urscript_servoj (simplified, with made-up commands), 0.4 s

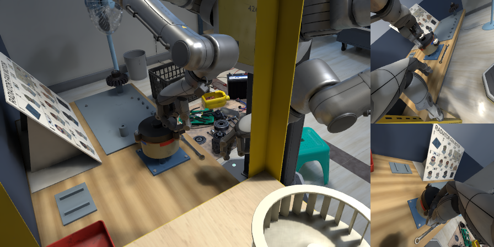R joints 112 13 -96 80 -84 102 -30, 514 87 111, 0 0 -100, 41 -91 0, 0, tips 18 41 122, 19 60 124, 7 48 68, -11 47 60. L joints 103 96 -126 127 -71 22 153, 429 266 67, 0 0 -100, -56 83 0, 104, tips 9 10 133, 26 -112 134, 7 -112 135, -11 -43 71. Torso joints 661. Base. Camera 901 583 553, -53 -63 -56, -72 69 -8
right: servoj([1.9540, 0.2267, -1.6668, 1.4030, -1.4657, 1.7795, -0.5307])
right: rq_move(255)
right: set_thumb([0.018, 0.041, 0.122])
right: set_index([0.019, 0.060, 0.124])
right: set_middle([0.007, 0.048, 0.068])
right: set_ring([-0.011, 0.047, 0.060])
left: servoj([1.8014, 1.6809, -2.2027, 2.2245, -1.2336, 0.3887, 2.6712])
left: rq_move(0)
left: set_thumb([0.009, 0.010, 0.133])
left: set_index([0.026, -0.112, 0.134])
left: set_middle([0.007, -0.112, 0.135])
left: set_ring([-0.011, -0.043, 0.071])
set_torso([0.661])
set_base([0.000, 0.000, 0.0000])

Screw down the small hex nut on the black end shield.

right: servoj([1.9541, 0.2267, -1.6666, 1.4038, -1.4648, 1.7797, -0.5305])
right: rq_move(238)
right: set_thumb([0.017, 0.034, 0.122])
right: set_index([0.018, 0.067, 0.124])
right: set_middle([0.007, 0.047, 0.075])
right: set_ring([-0.011, 0.045, 0.066])
left: rq_move(1)
left: set_thumb([0.008, 0.010, 0.133])
left: set_middle([0.007, -0.113, 0.135])
